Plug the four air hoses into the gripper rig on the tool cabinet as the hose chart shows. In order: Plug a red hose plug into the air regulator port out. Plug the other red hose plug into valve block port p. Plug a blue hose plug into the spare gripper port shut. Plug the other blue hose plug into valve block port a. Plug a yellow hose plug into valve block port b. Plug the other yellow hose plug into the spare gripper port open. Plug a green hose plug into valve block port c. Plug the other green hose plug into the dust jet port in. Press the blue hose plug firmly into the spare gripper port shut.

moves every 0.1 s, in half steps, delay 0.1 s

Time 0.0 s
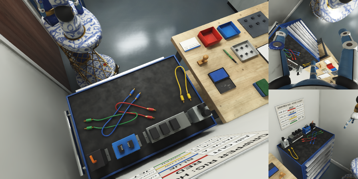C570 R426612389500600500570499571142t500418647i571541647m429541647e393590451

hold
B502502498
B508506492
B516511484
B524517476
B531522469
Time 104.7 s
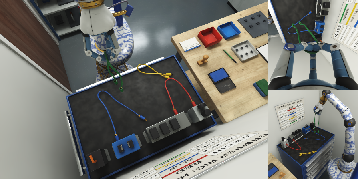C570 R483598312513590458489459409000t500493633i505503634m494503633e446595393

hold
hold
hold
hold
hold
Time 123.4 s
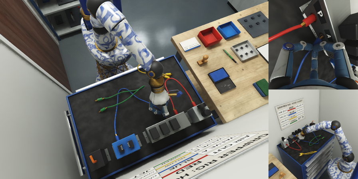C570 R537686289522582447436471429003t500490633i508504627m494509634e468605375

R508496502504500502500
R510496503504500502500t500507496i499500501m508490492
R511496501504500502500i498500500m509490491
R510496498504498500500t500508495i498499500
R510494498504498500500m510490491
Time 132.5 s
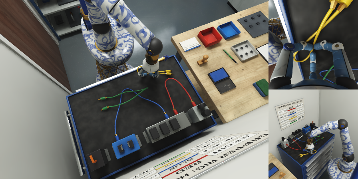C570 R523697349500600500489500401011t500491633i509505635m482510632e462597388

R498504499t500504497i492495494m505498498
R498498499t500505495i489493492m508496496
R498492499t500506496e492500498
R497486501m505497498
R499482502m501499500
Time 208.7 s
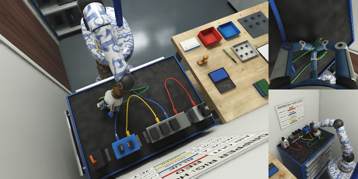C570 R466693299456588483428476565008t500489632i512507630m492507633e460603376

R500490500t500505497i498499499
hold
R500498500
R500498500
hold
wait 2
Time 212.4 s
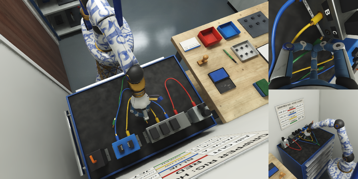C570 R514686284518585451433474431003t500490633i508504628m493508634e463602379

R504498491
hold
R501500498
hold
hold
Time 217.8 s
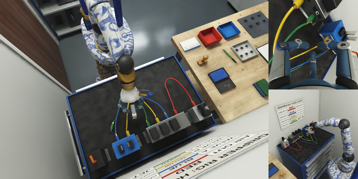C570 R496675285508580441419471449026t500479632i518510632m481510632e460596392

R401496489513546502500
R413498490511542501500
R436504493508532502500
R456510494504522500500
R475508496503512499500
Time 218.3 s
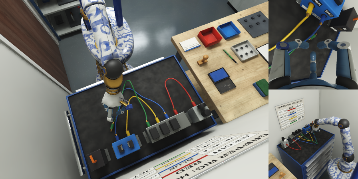C570 R475676283489585449406474476026t500479632i518510632m481510632e459597389

R487504500502506501500
R494502499
R498500499
hold
hold
hold
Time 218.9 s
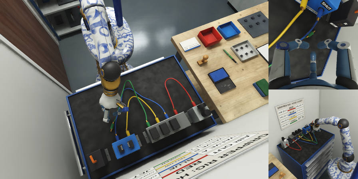C570 R473676283488586450406474479026t500479632i518510632m481510632e459597388

R487500491
R472502484t500503499i497499498m503499498e487504487
R465508480t500501500i499500500m501500500
R465514480t500502500i498499499m502499499
R476524486t500499501i501500501m500500501
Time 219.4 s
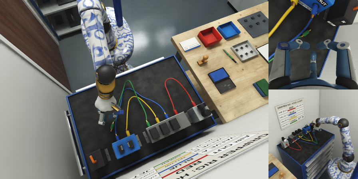C570 R466678279488586450406474479023t500480632i517510632m483510632e457598385

R486536493
R495544497
R503544499
R510540498
R517536497
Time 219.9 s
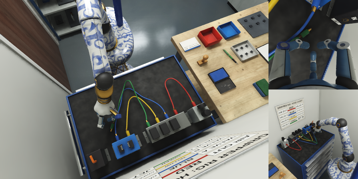C570 R465689277488586450406474479024t500480633i517510632m483510632e458600381

R530524493
R538512492
R533512492
R525518495
R513520497
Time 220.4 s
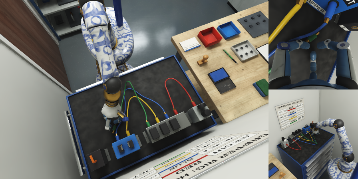C570 R473694276488586450406474479023t500481632i517510632m483510632e462603377

R504518500
R502512501
Rt500497502
R500510500t500496503
Rt500495503
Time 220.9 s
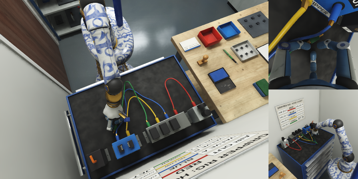C570 R474695276489586450405475479022t500483630i517510632m483510632e462603376

Rt500494504
Rt500499503i498499500m502499500
R500508500t500503502i496498500m504498500
R500506500m504498500
Rt500503501i496498500m504497500
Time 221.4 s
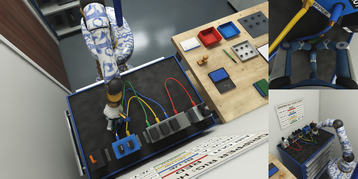C570 R474695276489586450405475479015t500487631i515508632m486509632e462603376

R496508498t500502501i496498500m504497500
Rt500502501i496498500m504497500
Rt500502502i496498500m504498500
R496508498t500502502i496498500m504498500
Rt500503502i496498500m504498500
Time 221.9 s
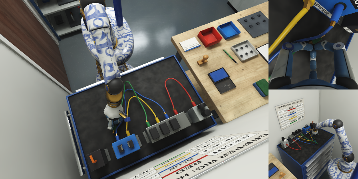C570 R474696276489586450406475479004t500491631i509505633m491505633e463603376

Rt500503501i496497500m504498500
Rt500503501i496497500m504497500
Rt500504501i495497500m505497500
Ri494497499m506496499
R495502497t500505500i494496498m507496498
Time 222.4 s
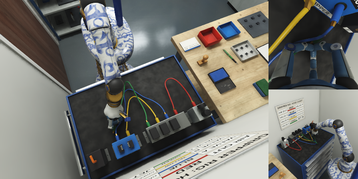C570 R474696276489586450406475479000t500494633i507504635m494504635e463603376

R490496497t500506499i493496497
R485492499t500503498i495497496m505496496
R479490501t500506496i491494493m509494493
R478490505t500508493i487492489m513492489
R475490505t500510493i486491488m515491488
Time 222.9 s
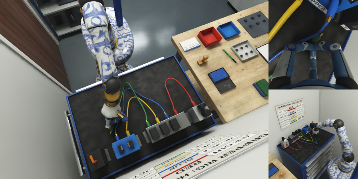C570 R470694276488586450406474479000t500494634i506504636m494504636e461602378

R475490505
R478490505t500510493
R482488505
R487490503
R492494503
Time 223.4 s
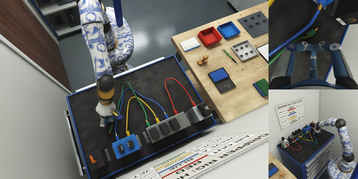C570 R465691278488586450406474479000t500494634i506503635m494504636e458600380

hold
R500498500t500502498i498499497m502498497
R500498500t500501498m502499497
hold
Rt500503498i495498496m504498496
Rt500504497i494497495m506497495
R498500499i495497496m505497496
R492504498500504500500t500499499i499499497m501500497
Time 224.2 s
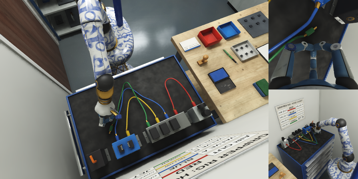C570 R465690278488586450406474479000t500494633i506504634m494504635e458600381

R488510496500506500500t500490500i507504499m493504498
R490514493500504500500t500484501i512507499m488507498
R496516489500504500500t500486500
R507508490500502500500
R516498490t500498499
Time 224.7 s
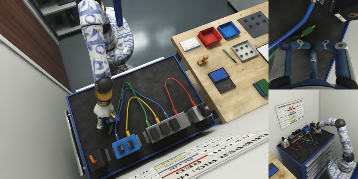C570 R463694276486586450405474482024t500479633i517510633m483510632e459602378

R521492490
R522492491t500501500m499500500
R523494494i500499499
R521496493t500501500m500499500
R521500493
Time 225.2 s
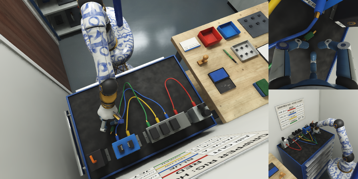C570 R469692274486586450405474482027t500479633i518511633m481511633e461603376

R519504494e503506490
R513506496
R511506496
R507504499
hold
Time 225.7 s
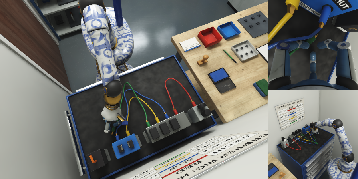C570 R472693272486586450405474482026t500480632i518510632m481511632e462604375

hold
Rt500498501
hold
R504496500
R507492499t500497501
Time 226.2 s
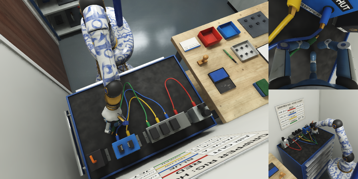C570 R472693272486586450405474482026t500480632i518510632m481511632e462604375

R513492497
R518496495
R521500495
R520504496
R516508499
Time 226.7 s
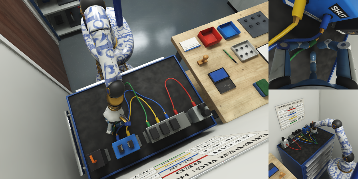C570 R475692271486586451405474482026t500479633i518510632m481511632e464605374

R511510501
R508508502t500496500
hold
hold
Rt500495501
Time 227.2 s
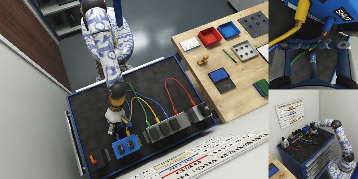C570 R476694271487586451405475482026t500480632i518510632m481511632e464606373

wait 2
R503508504499498502500t500495501
R499514506499496502500t500495501
R502516505t500495502
R504512504
R505508503
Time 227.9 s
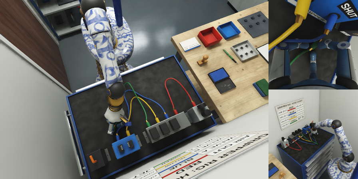C570 R476696271487586450405475481027t500478632i518510632m482511632e464606373

hold
hold
Rt500504501i496498500m504497500
hold
Rt500504500
Rt500504500i501500500m504498500
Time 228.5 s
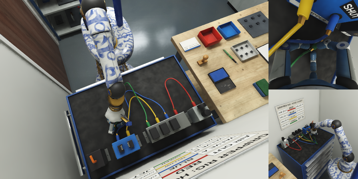C570 R476696272488586450405475481020t500483633i516510632m485509632e464606373

Rm504498500
Rt500503500m504498500
Rt500504500m499500500
Ri500500501
Rt500504501
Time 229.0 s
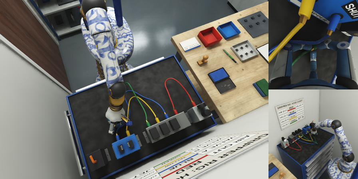C570 R476696272487586450405475481015t500488632i518510632m488507633e464606373

Rt500500499i498499499m503498498
Rt500502498i495497498m506496497
hold
hold
R500506500
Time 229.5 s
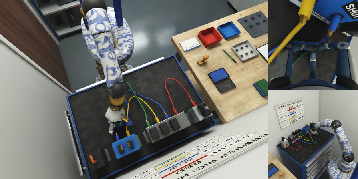C570 R476696272487585450405474481012t500489632i515509631m489507632e464606373

Rm505497497
hold
hold
R499508497
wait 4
R498504499
R497498501
R489494504
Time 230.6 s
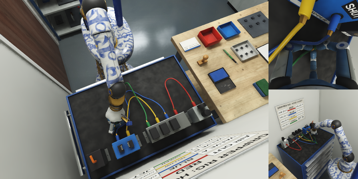C570 R476696272487585450405474481011t500489632i514509630m489507632e464606373

R481490506
R475488510
R471490513
R470490512
R471488510
